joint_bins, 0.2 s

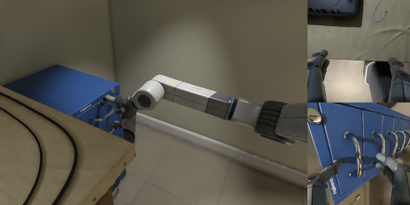R joints 47 49 -12 84 -133 42 5, 829 -451 557, 79 0 -62, -62 0 -79, 76, tips 0 -47 146, 12 46 147, -12 46 147. L joints 19 118 18 108 -62 86 -65, 567 362 823, 0 0 -100, 0 -100 0, 126, tips 0 75 145, 12 -74 147, -12 -74 147. Torso joints 8. Camera 366 40 1043, 39 -74 -55, -87 -49 3

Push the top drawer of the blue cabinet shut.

121 133 132 138 128 131 134 220 128 119 128 128 137 128 128 137 128 128 128 128 128 128 128 128 255 128 128 128 128 128 128 128 128 128 128
